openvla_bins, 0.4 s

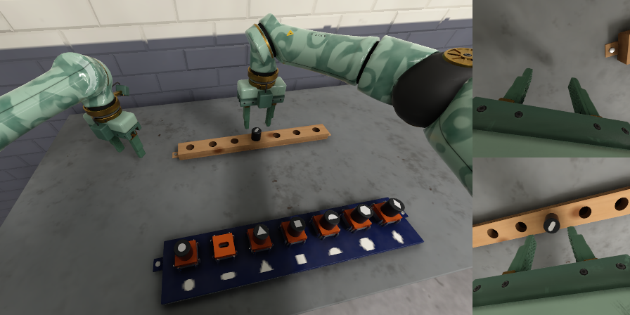R 60 -100 549, 0 66 75, 98 -14 13, 52. L -295 -21 534, 1 66 75, 95 23 -21, 60. Base. Head 0 49. Camera 440, 0 -66 -75

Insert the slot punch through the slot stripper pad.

129 128 135 127 128 128 122 128 128 128 128 128 128 139 128 128 128 128 128
